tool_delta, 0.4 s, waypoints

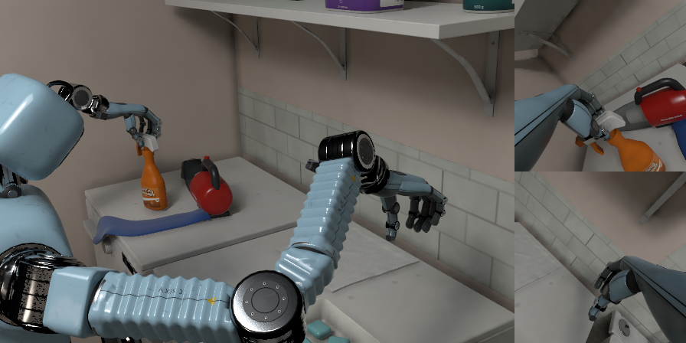R 239 485 993, 0 100 0, 79 0 61, 46, tips 16 58 128, 25 120 127, 6 120 127, -11 121 122, -27 124 106. L -346 482 1643, 11 99 9, -72 14 -68, 18, tips 17 -72 127, 25 -107 128, 6 -105 128, -11 -105 122, -28 -105 106. Camera 695, -2 34 94, 100 6 0

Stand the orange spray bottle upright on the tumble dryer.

R500500500500500500501t500500499i500500501m500500501r500500500l500500500 L500502504500500500485t502481492i498514497m500507498r500502499l500501500
